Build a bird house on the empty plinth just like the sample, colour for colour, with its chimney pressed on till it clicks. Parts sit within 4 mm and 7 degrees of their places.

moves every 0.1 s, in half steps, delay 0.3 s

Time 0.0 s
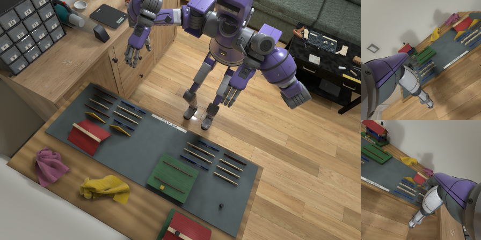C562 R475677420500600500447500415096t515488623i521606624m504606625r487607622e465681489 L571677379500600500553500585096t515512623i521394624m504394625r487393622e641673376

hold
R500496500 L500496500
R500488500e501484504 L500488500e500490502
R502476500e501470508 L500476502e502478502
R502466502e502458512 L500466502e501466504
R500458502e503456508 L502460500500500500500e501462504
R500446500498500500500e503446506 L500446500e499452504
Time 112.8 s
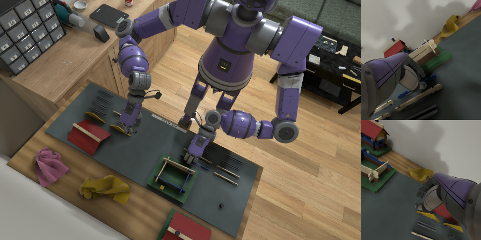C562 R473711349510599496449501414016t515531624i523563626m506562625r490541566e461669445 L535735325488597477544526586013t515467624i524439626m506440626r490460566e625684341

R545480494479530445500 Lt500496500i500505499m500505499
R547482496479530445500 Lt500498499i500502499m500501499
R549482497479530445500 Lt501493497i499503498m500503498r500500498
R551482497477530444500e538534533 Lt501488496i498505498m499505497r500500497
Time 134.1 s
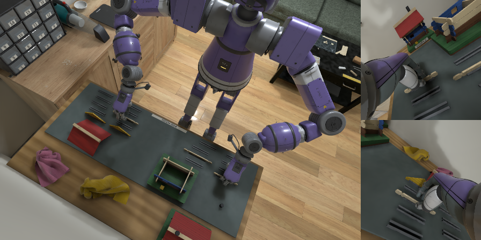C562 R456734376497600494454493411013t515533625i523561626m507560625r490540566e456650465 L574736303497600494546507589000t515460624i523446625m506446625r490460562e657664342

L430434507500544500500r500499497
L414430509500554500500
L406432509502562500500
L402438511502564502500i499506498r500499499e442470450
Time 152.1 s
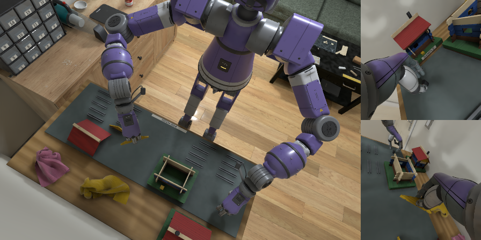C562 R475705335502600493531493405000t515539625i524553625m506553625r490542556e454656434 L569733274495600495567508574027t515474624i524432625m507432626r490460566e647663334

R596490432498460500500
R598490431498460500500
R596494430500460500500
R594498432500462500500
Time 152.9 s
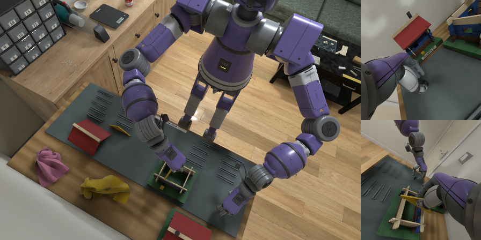C562 R518701305506600496581493441000t515539625i524553625m506553625r490542556e473660392 L569733274495600495567508574027t515474624i524432625m507432626r490460566e647663334

R520518485500492500500
R507514495
hold
hold
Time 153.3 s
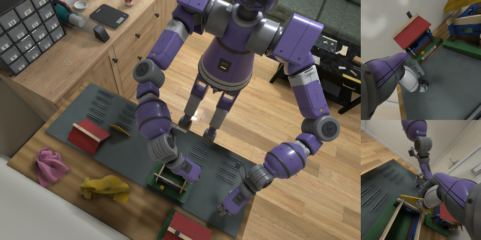C562 R530704297507600497589493455000t515539625i524553625m506553625r490542556e487658379 L569733274495600495567508574027t515474624i524432625m507432626r490460566e647663334

hold
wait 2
R500502500500500502500
R501504504501502504500
R501506504501502506500e494492501
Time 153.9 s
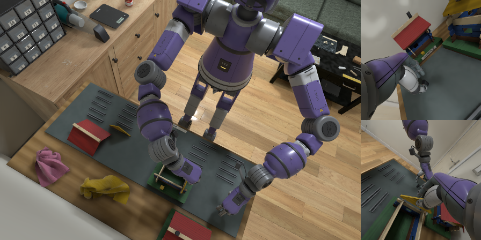C562 R530705297507600497589493455000t515539625i524553625m506553625r490542556e488659378 L569733274495600495567508574027t515474624i524432625m507432626r490460566e647663334

R499508504
R500510502
R500512500
R500510500
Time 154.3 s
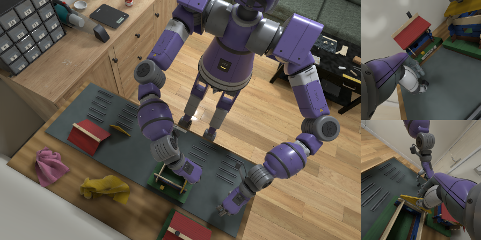C562 R530706298503600497589496455000t515539625i524553625m506553625r490542556e488659378 L569733274495600495567508574027t515474624i524432625m507432626r490460566e647663334

R500510500 L500500500
hold
hold
R500502500
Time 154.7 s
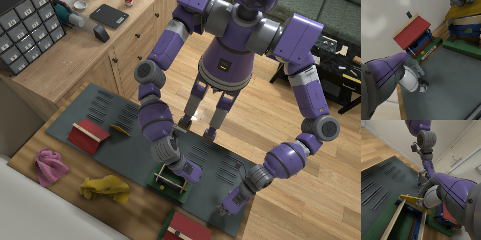C562 R530708298503600497589496455000t515539625i524553625m506553625r490542556e488659378 L569733274495600495567508574027t515474624i524432625m507432626r490460566e647663334

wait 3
Rt501507498i499497499m500497499
Rt501500500i500499500m500499500
Rt500499500i500501500m500501500
Rt500499500i500502500m500502500
Rt500499500i500503500m500503500
Rt500498500i500503500m500503500
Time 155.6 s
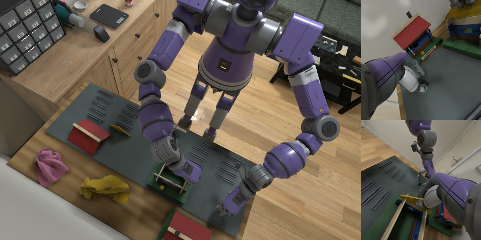C562 R530709298503600497589496455001t515538625i524553626m506554626r490542556e488659378 L569733274495600495567508574027t515474624i524432625m507432626r490460566e647663334

Rt500492500i500508500m500508500r500499504
Ri500509500m500509500r500499505
Rr500499505
Rr500499505
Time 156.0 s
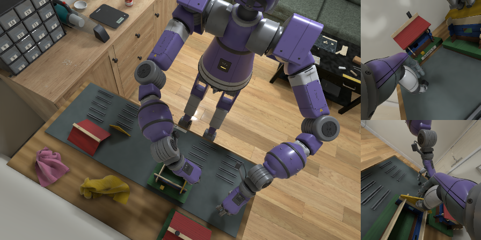C562 R530709298503600497589496455007t515535625i524557625m506557626r490542556e488659378 L569733274495600495567508574027t515474624i524432625m507432626r490460566e647663334

Rr500499504
Rr500500503
Rr500500502
hold
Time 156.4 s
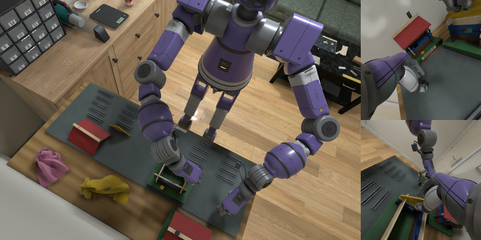C562 R530709298503600497589496455021t515529625i524565626m506566626r490540563e488659378 L569733274495600495567508574027t515474624i524432625m507432626r490460566e647663334

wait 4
R500498500
hold
R500496500
R500494500
R500492500
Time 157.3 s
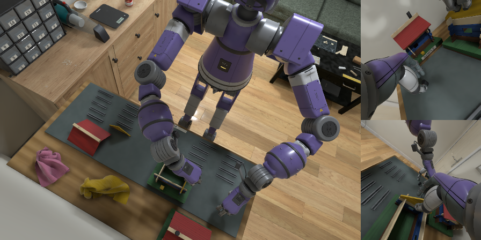C562 R530709298503600497589496455022t515529625i524565626m506566626r490540566e488659378 L569733274495600495567508574027t515474624i524432625m507432626r490460566e647663334

R500488500
R500476500
R500460500
R496444503500502500500
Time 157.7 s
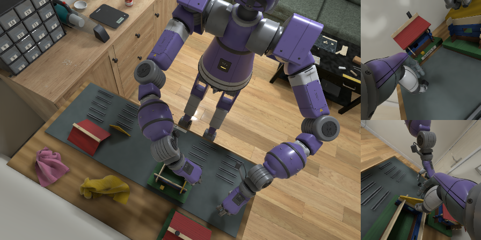C562 R530708298503600497589496455022t515529625i524565626m506566626r490540566e488659378 L569733274495600495567508574027t515474624i524432625m507432626r490460566e647663334

R489436509502506500500
R475444519500516500500t500503499i500499500m500498499
R457466535500526500500t501507498i499497499m500496498r500500499
R434494552500536498500t500503500i500497500m500497500r499500500
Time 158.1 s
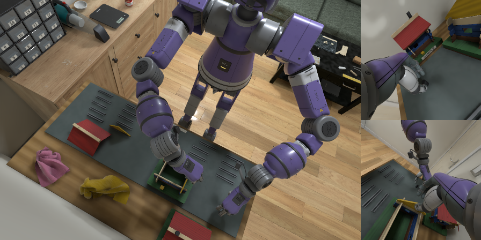C562 R529698298503600497588496454022t515529625i524565626m506566626r490540566e486656378 L569733274495600495567508574027t515474624i524432625m507432626r490460566e647663334

R417518563500546498500t500502500i500499500m500499500r499500500e419514594
R408534572500554498500t500505498i500497499m500498499r500500498
R407538574500554498500t500501500i500499500m500499500r501500500
R408538572500554498500t500504499i500497499m500498499r501500499
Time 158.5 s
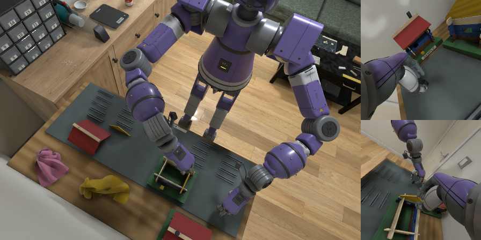C562 R521692304503600497579496439014t515533624i523563625m506563625r490540566e475655387 L569733274494600495567508574027t515474624i524432625m507432626r490460566e647663334

R406540572500556498500t501507498i499496499m500496499r500500497
R406542572500556500500t500497501i500501501m500500501r500500501
R406540572498554500500
R403542576498556500500t499493502
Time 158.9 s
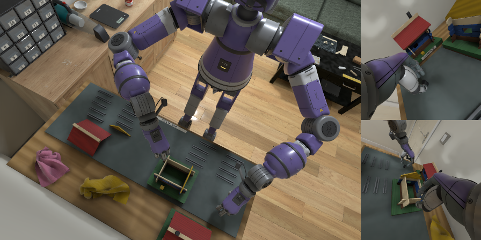C562 R499701322502600495545495411008t515537623i524560624m506561624r490540565e460658411 L569733274494600495567508574027t515474624i524432625m507432626r490460566e647663334

R403542576500556500500
R405542574500556500500
R406542572500556500500
R412546567498552500500
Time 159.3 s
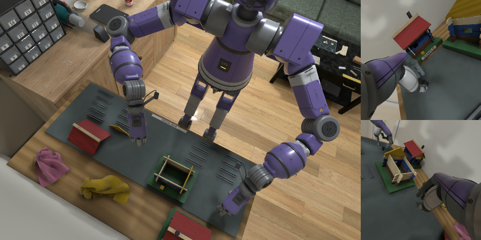C562 R479709337500600493506493400013t515533624i524561626m506561625r490540566e455658434 L569733274494600495567508574027t515474624i524432625m507432626r490460566e647663334

R426550557498544500500e502490543
R442552545500534500500
R462548529502522500500
R482540516500512500500
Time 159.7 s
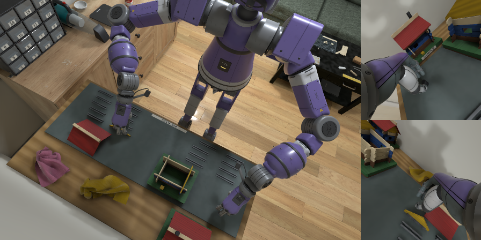C562 R462717350498600493472493404014t515532624i524561626m506561625r490540566e454656450 L569733274494600495567508574027t515474624i524432625m507432626r490460566e647663334

R493530505
R500516500
hold
R500502500
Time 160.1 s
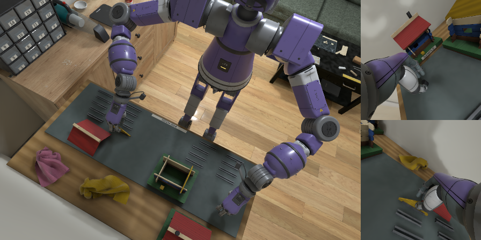C562 R453727357497600493455493411014t515532624i524561626m506561625r490540566e455657453 L569733274495600495567508574027t515474624i524432625m507432626r490460566e647663334

hold
R500500500
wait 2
R500502500
R500506500502502500500
R500512500
R500516500t500503500i500496500m500497500
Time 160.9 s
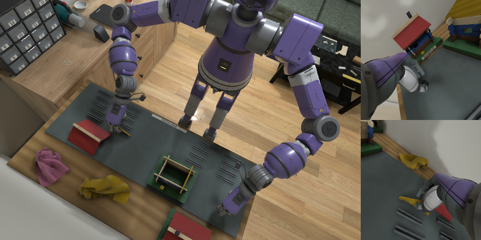C562 R452729357497600493455493411014t515532624i524561626m506561625r490540566e456658453 L569733274495600495567508574027t515474624i524432625m507432626r490460566e647663334

R500514500t500505500i500494500m500495500
R500510500t500505500i500493500m500495500
Rt500505500i500493500m500495500
Rt500505500i500494499m500495500
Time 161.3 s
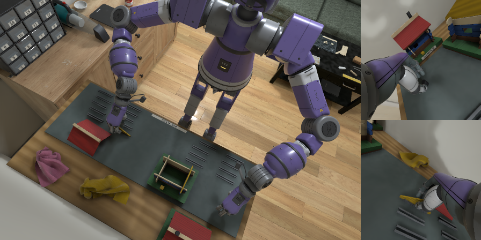C562 R452732357497600494454493411011t515534624i524560626m506559626r490540566e456659452 L569733274495600495567508574027t515474624i524432625m507432626r490460566e647663334

Rt500501500i500497499m500499500
Rt501506497i499496498m500498498r500500499
Rt501511495i498494497m500497497r500500497
Rt501514495i498493497m500495497
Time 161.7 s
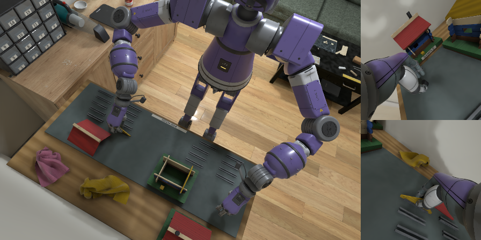C562 R452733357497600494454493411001t515537625i524553626m506554626r490540566e457660452 L569733274495600495567508574027t515474624i524432625m507432626r490460566e647663334

R500494500r500500497
R502488498500498500500t501512496r500500497
R509478491500492500500
R519472482500484500500r500500497
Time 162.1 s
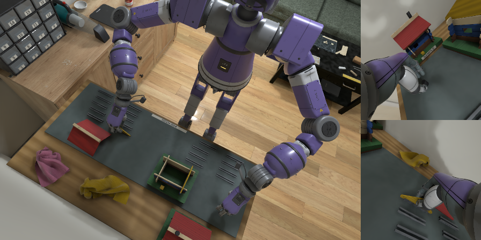C562 R452733357497600494454493411000t515539624i524553625m506554625r490540563e457660452 L569733274495600495567508574027t515474624i524432625m507432626r490460566e647663334

R532464470500470500500
R546460458500458500500t502512496r500501497
R560460447500450500500
R567462440500442500500
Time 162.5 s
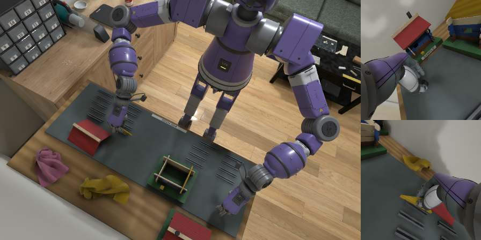C562 R455728355497600494461493408000t515539624i524553625m507554625r490540560e456658452 L569733274495600495567508574027t515474624i524432625m507432626r490460566e647663334

R569464439500440500500r500501499
R569462435500440500500
R569462435500438498500
R569462437500438498500r500501499
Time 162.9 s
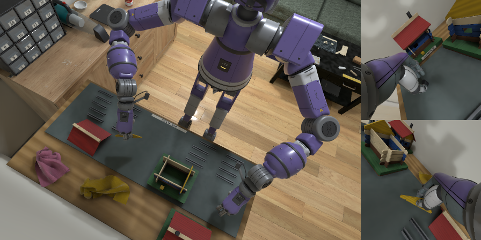C562 R468720344499600493498493400000t515539624i524553625m507554625r490541557e454657444 L569733274495600495567508574027t515474624i524432625m507432626r490460566e647663334

R569464439500440500500e514496413
R571462437500438500500e521496404
R569464437500440500500
R569468439500440500500
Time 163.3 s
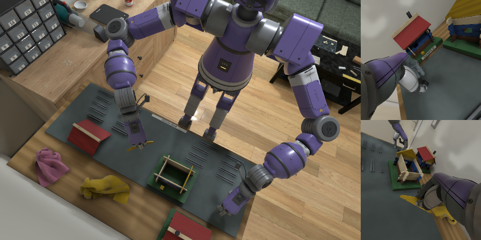C562 R482712330503600494541493409000t515539624i524553625m507554625r490543556e455657429 L569733274495600495567508574027t515474624i524432625m507432626r490460566e647663334

R564470442500444500500
R553480451500454500500
R542494461500464500500
R530504474500474500500
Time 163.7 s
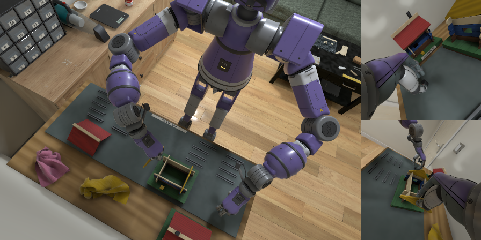C562 R497705317505600496576494435000t515539624i524553625m507554625r490543556e461657407 L569733274495600495567508574027t515474624i524432625m507432626r490460566e647663334

R514512488
R505512495498496502500
hold
R500502500500500500500
